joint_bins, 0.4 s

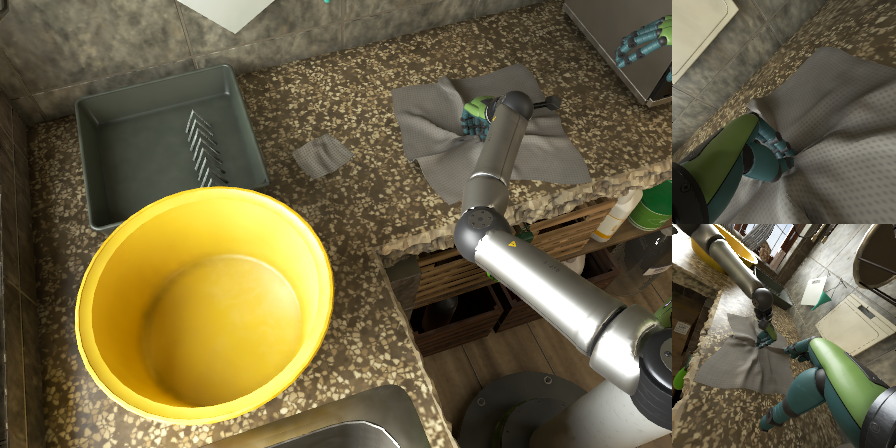R joints 74 92 -65 116 115 -49 -27, 460 -340 232, 19 17 -97, 68 68 26, 96, tips 15 -12 123, 21 106 124, 4 106 125, -13 107 122, -28 104 102. L joints 72 1 -84 62 47 -57 44, 652 -125 15, 1 -1 -100, -91 42 -1, 0, tips 14 -37 124, 22 -49 125, 5 -49 125, -12 -47 121, -28 -49 109. Camera 148 696 1073, 42 -31 -86, -61 -79 -1

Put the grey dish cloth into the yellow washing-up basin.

128 129 128 129 128 128 128 255 128 128 128 128 128 128 128 128 128 128 128 128 128 128 128 133 130 131 134 131 121 128 1 128 128 128 128 128 128 128 128 128 128 128 128 128 128 128
